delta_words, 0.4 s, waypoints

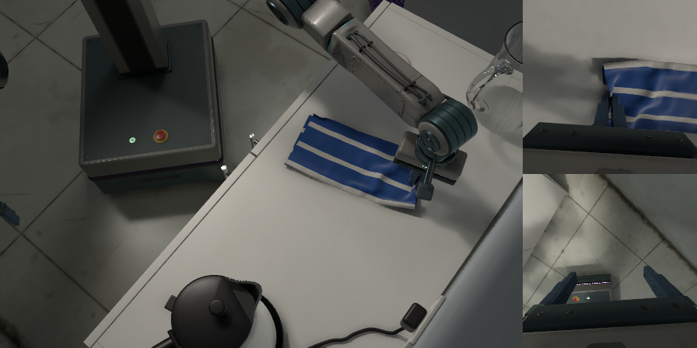R -702 1139 431, 0 100 0, -99 0 -11, 110. L 201 1025 448, -7 100 3, -91 -7 41, 4. Camera 1839, -8 91 42, 100 9 0

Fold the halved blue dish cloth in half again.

R right 0 L left 6 up 13 away 3 tipnear 1 close 4
